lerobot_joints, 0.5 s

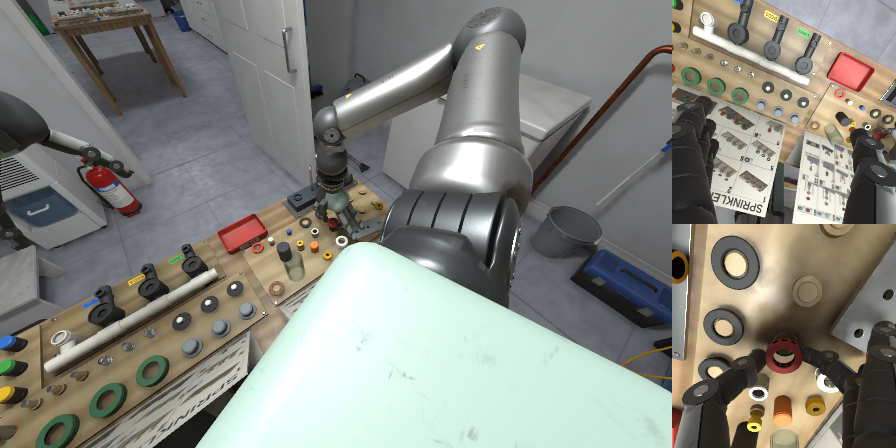R joints -25 106 -1 122 -60 -1 -60, 356 -455 36, 0 0 -100, -100 -9 0, 30, tips 0 -25 145, 23 87 141, 0 23 146, -23 83 144. L joints 134 -14 -122 56 -83 58 -119, 556 -67 363, 0 0 -100, 0 -100 0, 126, tips 0 76 145, 23 -74 147, 0 -74 147, -23 -74 147. Torso joints 728. Camera 95 -67 620, 33 -52 -79, -84 -54 0
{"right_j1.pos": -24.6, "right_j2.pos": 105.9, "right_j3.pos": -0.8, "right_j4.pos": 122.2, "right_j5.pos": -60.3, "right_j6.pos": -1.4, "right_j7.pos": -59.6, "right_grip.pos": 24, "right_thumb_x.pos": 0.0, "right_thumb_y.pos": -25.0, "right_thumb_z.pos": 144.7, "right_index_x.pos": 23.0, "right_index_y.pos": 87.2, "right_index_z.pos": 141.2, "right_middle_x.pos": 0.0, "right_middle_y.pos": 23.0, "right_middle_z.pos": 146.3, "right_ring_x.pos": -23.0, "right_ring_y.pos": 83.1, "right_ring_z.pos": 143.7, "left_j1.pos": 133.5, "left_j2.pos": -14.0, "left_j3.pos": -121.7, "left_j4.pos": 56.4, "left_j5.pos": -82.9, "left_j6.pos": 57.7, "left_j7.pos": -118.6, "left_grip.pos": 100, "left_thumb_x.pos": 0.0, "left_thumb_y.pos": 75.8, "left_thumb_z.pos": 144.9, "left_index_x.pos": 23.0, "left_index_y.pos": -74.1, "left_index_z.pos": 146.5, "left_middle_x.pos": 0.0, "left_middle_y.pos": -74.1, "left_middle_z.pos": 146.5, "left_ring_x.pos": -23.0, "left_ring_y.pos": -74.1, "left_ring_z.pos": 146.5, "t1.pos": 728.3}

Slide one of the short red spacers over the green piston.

{"right_j1.pos": -22.2, "right_j2.pos": 105.0, "right_j3.pos": -1.0, "right_j4.pos": 122.5, "right_j5.pos": -62.7, "right_j6.pos": -0.9, "right_j7.pos": -59.7, "right_grip.pos": 12, "right_thumb_x.pos": 0.0, "right_thumb_y.pos": -16.9, "right_thumb_z.pos": 142.7, "right_index_x.pos": 23.0, "right_index_y.pos": 89.3, "right_index_z.pos": 139.7, "right_middle_x.pos": 0.0, "right_middle_y.pos": 10.4, "right_middle_z.pos": 143.0, "right_ring_x.pos": -23.0, "right_ring_y.pos": 88.8, "right_ring_z.pos": 139.8, "left_j1.pos": 133.4, "left_j2.pos": -13.8, "left_j3.pos": -121.5, "left_j4.pos": 56.6, "left_j5.pos": -82.8, "left_j6.pos": 57.4, "left_j7.pos": -118.4, "left_grip.pos": 100, "left_thumb_x.pos": 0.0, "left_thumb_y.pos": 75.8, "left_thumb_z.pos": 144.9, "left_index_x.pos": 23.0, "left_index_y.pos": -74.1, "left_index_z.pos": 146.5, "left_middle_x.pos": 0.0, "left_middle_y.pos": -74.1, "left_middle_z.pos": 146.5, "left_ring_x.pos": -23.0, "left_ring_y.pos": -74.1, "left_ring_z.pos": 146.5, "t1.pos": 729.4}
